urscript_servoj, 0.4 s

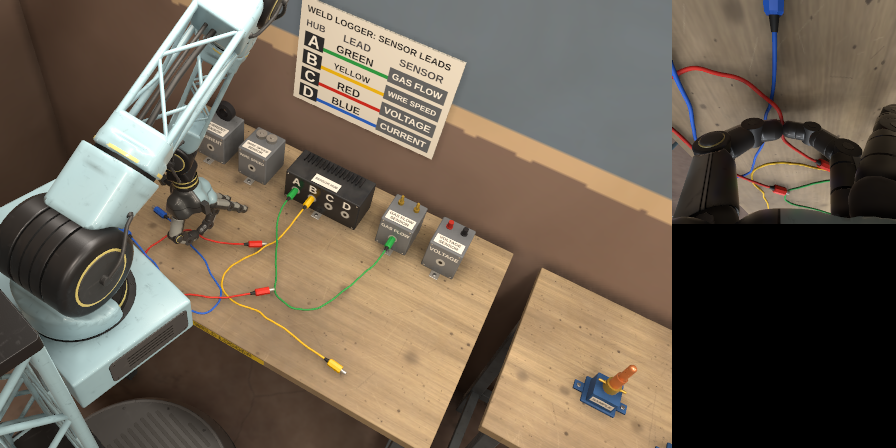R joints -12 60 23 129 80 -28 -56, 438 217 24, 4 -13 -99, 100 4 4, 0, tips 0 -13 158, 30 124 158, 0 7 160, -30 126 155. Torso joints 717. Base. Camera -102 -538 1227, 53 35 -77, 67 -73 13
servoj([-0.2054, 1.0448, 0.4100, 2.2446, 1.3968, -0.4923, -0.9858])
rq_move(255)
set_thumb([0.000, -0.013, 0.158])
set_index([0.030, 0.124, 0.158])
set_middle([0.000, 0.007, 0.160])
set_ring([-0.030, 0.126, 0.155])
set_torso([0.717])
set_base([0.000, 0.000, 0.0000])

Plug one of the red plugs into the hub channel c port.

servoj([-0.2560, 1.0688, 0.4394, 2.1821, 1.4941, -0.5125, -0.9748])
set_thumb([0.000, -0.007, 0.154])
set_index([0.030, 0.126, 0.156])
set_middle([0.000, -0.001, 0.155])
